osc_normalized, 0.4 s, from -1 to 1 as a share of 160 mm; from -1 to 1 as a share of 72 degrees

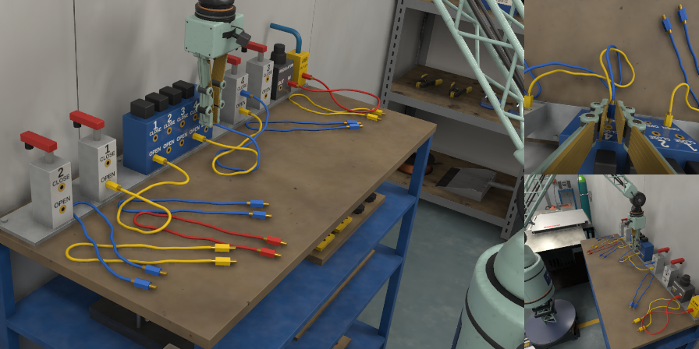R 843 -143 114, 0 0 -100, 0 100 0, 15. Base. Camera -28 1145 823, 42 -77 -48, -85 -52 9

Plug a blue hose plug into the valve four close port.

[0.085, -0.002, 0.000, 0.000, 0.000, 0.000, 1.00, 0.000, 0.000, 0.000]
